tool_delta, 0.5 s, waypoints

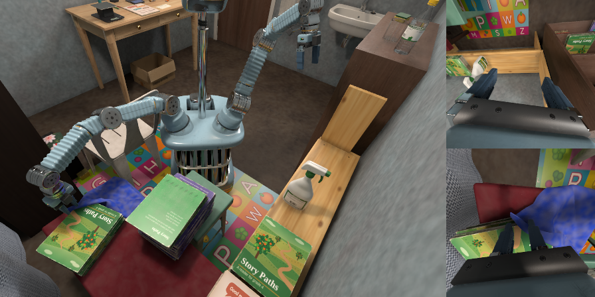R -581 928 473, 0 100 0, 40 0 92, 32. L 410 465 967, 21 94 -27, 79 0 61, 94. Camera 1476, 5 73 68, 100 -7 0

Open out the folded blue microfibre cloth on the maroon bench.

R446541450500494504500 L500500500
